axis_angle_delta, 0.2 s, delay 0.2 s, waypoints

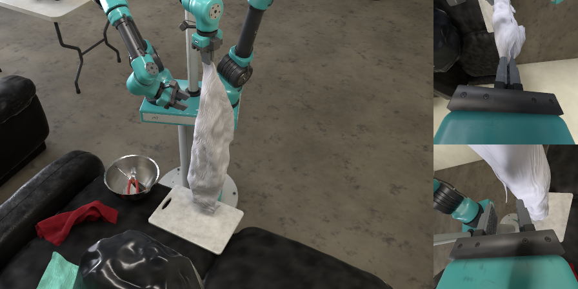R 406 42 1094, -17 83 -53, 95 0 -31, 38. L 429 136 1307, 0 0 -100, -77 64 0, 2. Camera 1647 305 2057, -72 -8 -69, -12 99 1

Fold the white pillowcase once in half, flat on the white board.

right position: -0.9 1.3 -0.9; rotation: 0.27 0.87 -0.41 9.9
left position: 0.0 0.0 0.0; rotation: -0.05 0.10 0.99 0.1; gripper: 0.0
